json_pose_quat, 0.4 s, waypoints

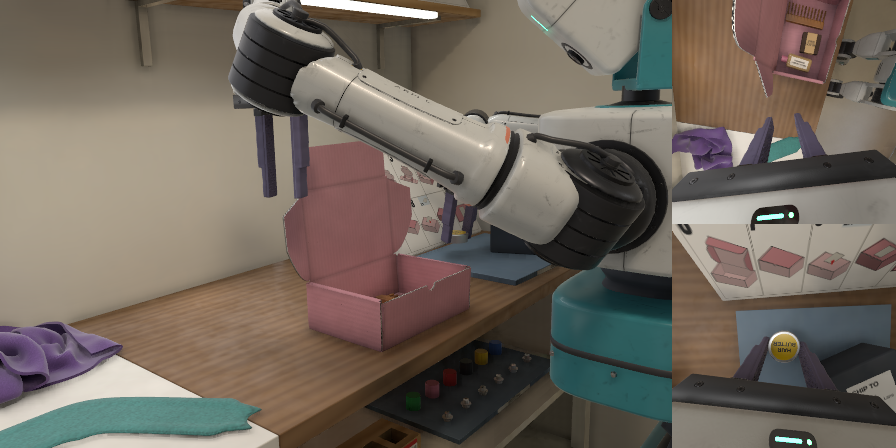R 572 -398 62, 21 -5 -98, -23 -97 0, 54. L 491 204 256, 0 0 -100, -95 -32 0, 39. Base. Camera -168 806 380, 67 -72 -20, -74 -67 -4
{"right": {"position": [0.572, -0.398, 0.062], "rotation": [0.013, 0.988, -0.115, 0.105], "gripper": 0.054}, "left": {"position": [0.491, 0.204, 0.256], "rotation": [0.002, -0.812, 0.584, -0.001], "gripper": 0.039}, "base": [0.000, 0.000, 0.000]}

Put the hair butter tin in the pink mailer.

{"right": {"position": [0.499, -0.270, 0.109], "rotation": [0.005, 0.992, -0.054, 0.110], "gripper": 0.049}}
